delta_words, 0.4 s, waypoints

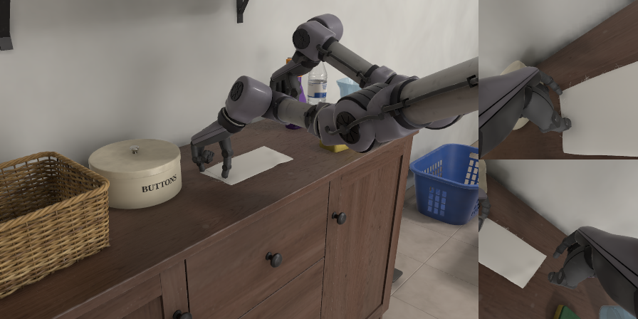R 114 321 1109, 3 100 -3, -70 4 71, 17, tips 15 24 125, 22 69 126, 5 44 74, -11 40 66, -27 38 60. L -74 433 972, -3 100 -4, 89 0 -45, 34, tips 15 -13 125, 23 -80 126, 5 -43 74, -11 -40 66, -27 -38 59. Base. Camera 449, -1 39 92, 100 2 0

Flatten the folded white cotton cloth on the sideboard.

R right 1 near 1 open 1t500500500i500500500m500500500r500500500l500500500 L right 4 down 4 near 5 cw 4 tipright 1 open 11t501507500i501490500m500500500r500500500l500500500 B500500500
